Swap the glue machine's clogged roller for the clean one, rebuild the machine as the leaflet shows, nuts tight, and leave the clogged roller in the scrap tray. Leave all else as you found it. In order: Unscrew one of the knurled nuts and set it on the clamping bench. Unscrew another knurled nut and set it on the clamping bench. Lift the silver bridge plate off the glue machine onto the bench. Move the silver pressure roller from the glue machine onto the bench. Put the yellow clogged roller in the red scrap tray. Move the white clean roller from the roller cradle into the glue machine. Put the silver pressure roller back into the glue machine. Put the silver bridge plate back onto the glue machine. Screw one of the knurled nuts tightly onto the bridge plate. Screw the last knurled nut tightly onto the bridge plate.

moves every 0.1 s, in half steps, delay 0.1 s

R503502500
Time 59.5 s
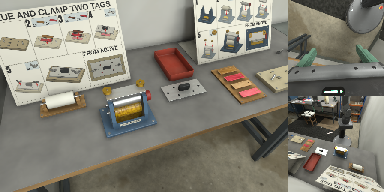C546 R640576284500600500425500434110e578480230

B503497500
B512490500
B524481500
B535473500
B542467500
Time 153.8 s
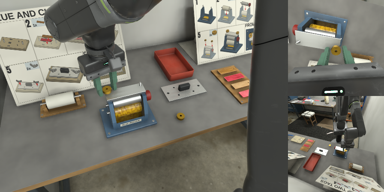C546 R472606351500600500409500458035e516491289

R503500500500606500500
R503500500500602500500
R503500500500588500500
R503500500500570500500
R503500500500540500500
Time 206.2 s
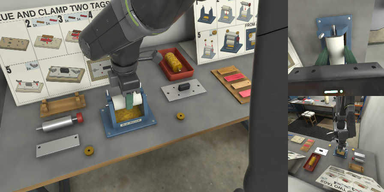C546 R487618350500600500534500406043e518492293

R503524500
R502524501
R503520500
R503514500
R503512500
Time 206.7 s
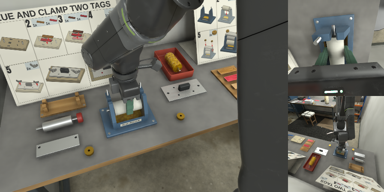C546 R486624350500600500534500406043e516494296

R503510500
R503508500
R503504500
hold
hold
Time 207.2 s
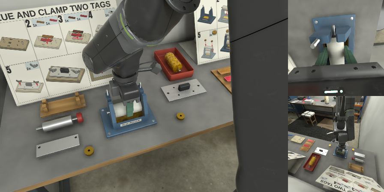C546 R486626350500600500534500406043e515495297

hold
hold
R503500500
R503502500
hold
hold
R503500500500500500514
R503500500500500500511
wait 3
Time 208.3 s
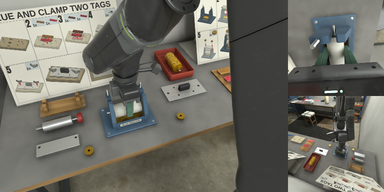C546 R486626350500600500534500406056e515495297

hold
hold
hold
R503488500
R504474498
R504460498
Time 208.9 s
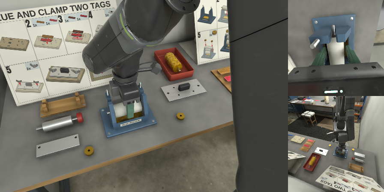C546 R486625350500600500534500406054e516494296

R503450500
R503436500
R500424500
R489416498
R470420495501500498503
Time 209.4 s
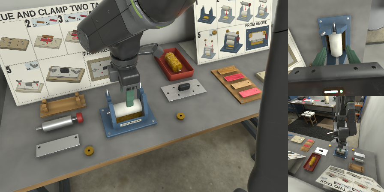C546 R486608350500600500534500406054e523487287

R444440491
R425462485498500499497
R415484485
R412498485500500500492
R411504483
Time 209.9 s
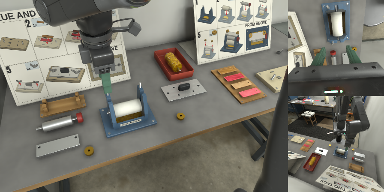C546 R468596347501600500534500406057e516489284

R409506482500498500495
R411510483
R414518483
R424536484
R435554486500502503497
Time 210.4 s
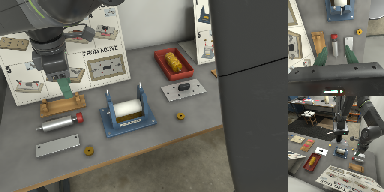C546 R443599342502600501534500406047e502497285

R457572492500500503507
R477582496
R490580496500500500500
R494574498
R498562499
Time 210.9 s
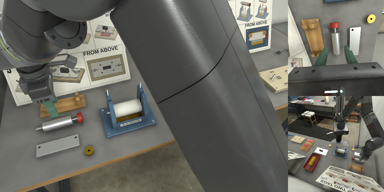C546 R433619340502600501534500406044e490508289

R500552500
R502540501
R503534500
R504524498
R504520498
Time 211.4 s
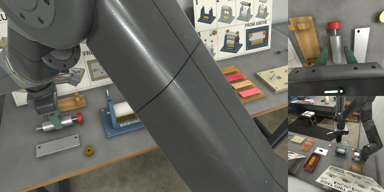C546 R433632340502600501534500406044e486513292

R503516500
R503514500
hold
R503502500
hold
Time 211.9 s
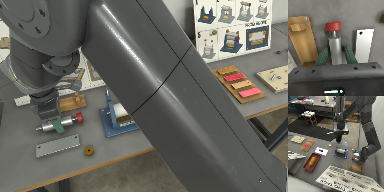C546 R433635340502600501534500406044e485514292

hold
R503500500500500500460
R503500500500500500460
R503500500500500500460
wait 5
R503498500502500501462
hold
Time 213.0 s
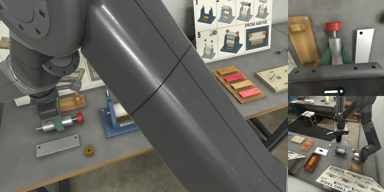C546 R433635340502600501534500406029e485514292

hold
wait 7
R503486500
R503474500
R503460500499500502500
R503450500
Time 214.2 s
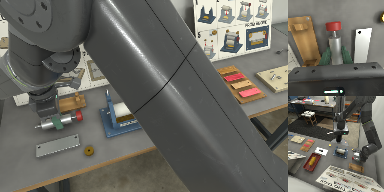C546 R433630340501600501534501406029e487512291

R506438500
R506428500
R507418501
R509412502
R519412503
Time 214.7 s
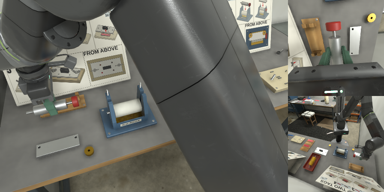C546 R434610341501600501534500406029e495503287

R530418505
R552432508
R570448511
R583470514499500502500
R589486514
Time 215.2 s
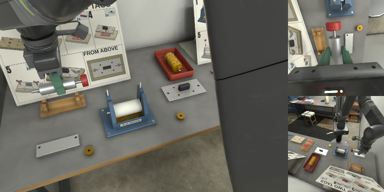C546 R448594343500600501534500406029e508493284

R590496515
R592498516
R592498516
R591496518
R585502515
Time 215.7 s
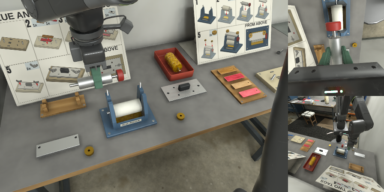C546 R472594348500600500534500406029e521487283

R577508512500500500500
R565516511
R553526509
R533534508
R516534503
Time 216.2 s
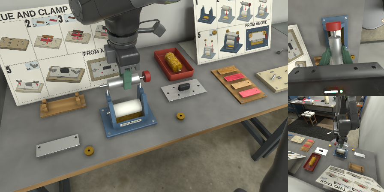C546 R487599351500600500534500406029e526486285

R506532500
R503526500
R504520498
R504516498
R501510498
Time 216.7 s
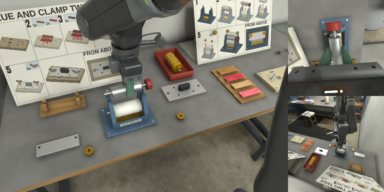C546 R488606350500600500534500406029e524487288

hold
hold
hold
R504506501
R504516501
R503520500
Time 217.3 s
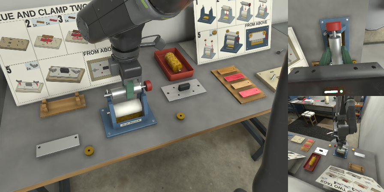C546 R488608351500600500534500406029e523488289

R503520500
R503520500
R503520500
R504520498
R503518500
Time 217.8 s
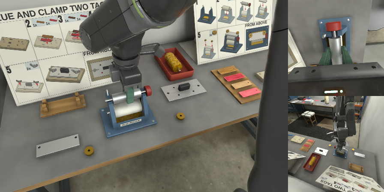C546 R487614351500600500534500406029e520490292

R503514500
R503510500
R503508500
R503506500
hold
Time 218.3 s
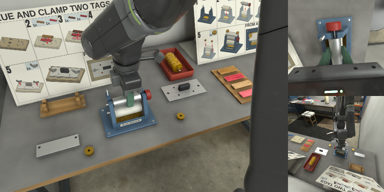C546 R487617351500600500534500406029e519492293

hold
hold
R503500500
hold
R503502500
hold
hold
R503504500500500500515
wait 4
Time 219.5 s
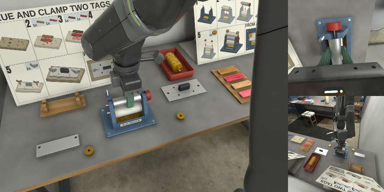C546 R487618351500600500534500406039e519492294

hold
hold
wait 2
R503488500
R503474500500500500504
R503460500
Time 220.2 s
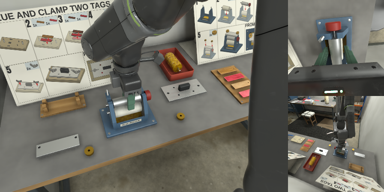C546 R487616351500600500534500406044e520491292

R503448500
R497438497
R487432491
R464440477
R444456464
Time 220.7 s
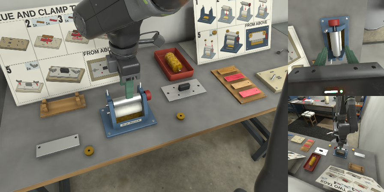C546 R485601349500600500534500406048e525486284

R428478458
R422496456499500502503
R422504453
R420506452500500500504
R420506452
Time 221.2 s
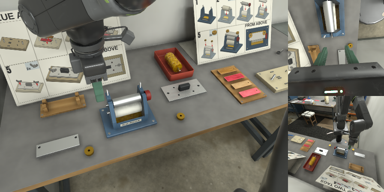C546 R464597337500600500534500406048e517487279

R422508453500500503506
R426518454
R429532457
R441552464
R456570475
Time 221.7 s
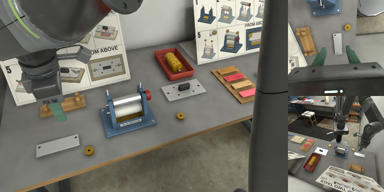C546 R443603325500600501534501406054e504493277

R475580486
R487582494
R495574496
R497564497
R500552497500500500500
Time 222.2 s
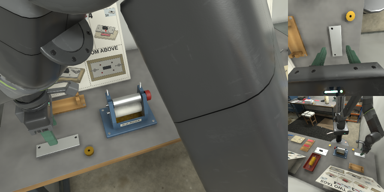C546 R437623322500600500534500406054e492502280

R501542498
R503532500
R503526500
R503520500
R503516500
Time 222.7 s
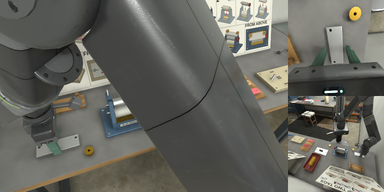C546 R437633322500600500534500406054e488506282

R503514500
R504514498
hold
R503502500
hold
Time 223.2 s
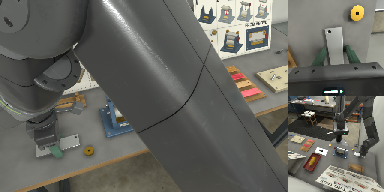C546 R437636322500600500534500406054e487508282

hold
hold
hold
R503498500
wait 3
R503500500500500500460
R503500500500500500460
R503500500500500500460
hold
R503498500500500500460
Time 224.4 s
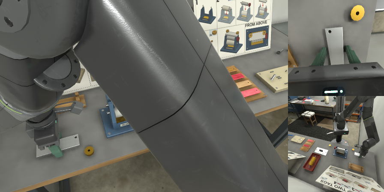C546 R437636322500600500534500406039e487508283

R503498500500500500490
R503500500499500502490
R504500498499500502490
hold
R503500500
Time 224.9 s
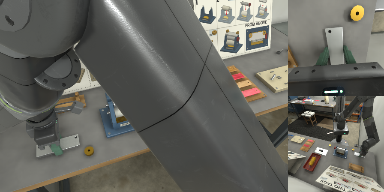C546 R437636322500600500534500406039e487507283

hold
hold
R503500500502500501500
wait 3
R503488500
R503476500
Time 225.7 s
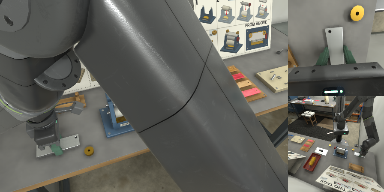C546 R437636322500600500534500406039e487507282

R503462500
R503452500
R504440501
R507430501
R507418504
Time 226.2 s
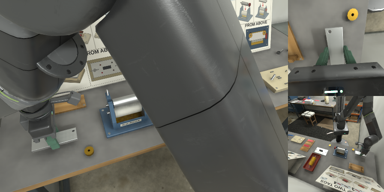C546 R437623322500600501534501406039e494500279

R509410505
R516410509
R527416515
R543430527
R558448537
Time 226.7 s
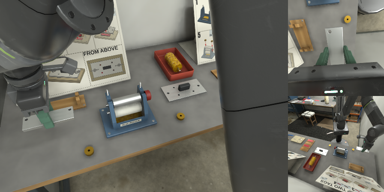C546 R441600325499600501534501406039e507491276

R571470543
R578488547
R580496548
R580498548
R578498547
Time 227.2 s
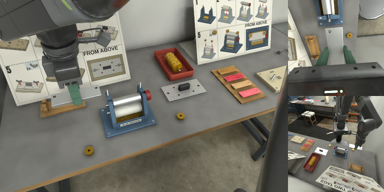C546 R460595337499600500534500406039e518487279

R577498546
R572498542
R566502539
R558506534
R547510528
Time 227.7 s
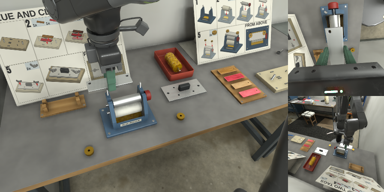C546 R479595349499600500534501406039e525486284

R534516522
R524520515
R515522507
R507520501
R503518500
